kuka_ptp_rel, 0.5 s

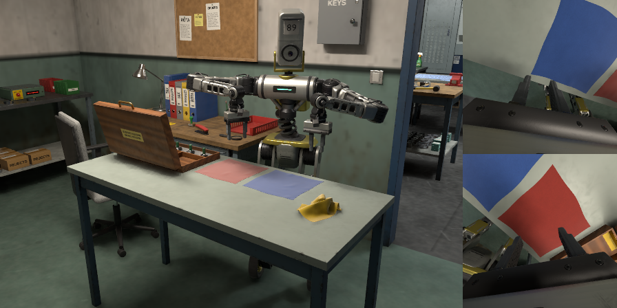R joints 100 45 -98 118 96 -86 26, 378 -150 179, 0 0 -100, 72 -69 0, 70. L joints 68 53 -62 112 82 -104 47, 409 233 167, 0 0 -100, -14 -99 0, 35. Torso joints 466. Base. Camera 2088 550 680, -88 -37 -30, -39 92 -1

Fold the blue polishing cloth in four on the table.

R: PTP_REL {A1 -3.12, A2 -7.44, A3 -0.50, A4 -4.22, A5 -2.49, A6 1.91, A7 -2.48}
R: GRIP(56.0)
L: PTP_REL {A1 -0.61, A2 -2.42, A3 -1.84, A4 -2.63, A5 -2.18, A6 1.72, A7 -18.14}
